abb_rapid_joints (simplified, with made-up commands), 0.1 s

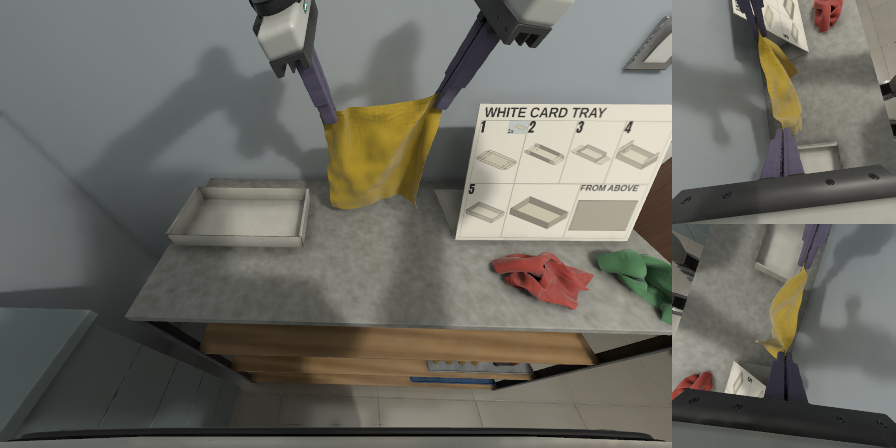R joints 131 34 -113 76 -61 80 -61, 574 -184 1196, 29 17 -94, 94 14 31, 2. L joints 119 19 -99 73 -65 74 -41, 570 12 1171, 26 -32 -91, -96 4 -29, 2. Torso joints 385. Base. Head 0 49. Camera 148 0 1351, 66 0 -75, 0 -100 0
T_ROB_R: MoveAbsJ [130.7,33.7,-112.7,76.3,-61.1,80.3,-60.9], v10, fine, tool0;
T_ROB_R: g_MoveTo 1.8;
T_ROB_L: MoveAbsJ [119.3,18.6,-99.3,72.8,-65.2,74.3,-41.1], v10, fine, tool0;
T_ROB_L: g_MoveTo 1.8;
Set_torso [384.8];
Set_base [0.0,0.0,0.0];
Set_head [0.0,48.6];

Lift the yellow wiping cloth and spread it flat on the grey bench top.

T_ROB_R: MoveAbsJ [131.6,34.7,-115.5,77.8,-61.4,76.5,-55.4], v150, fine, tool0;
T_ROB_R: g_MoveTo 0.8;
T_ROB_L: MoveAbsJ [121.5,15.4,-101.4,69.2,-67.7,76.8,-40.4], v150, fine, tool0;
T_ROB_L: g_MoveTo 0.3;
Set_torso [385.8];
Set_base [-0.1,0.0,0.0];
Set_head [0.2,48.5];
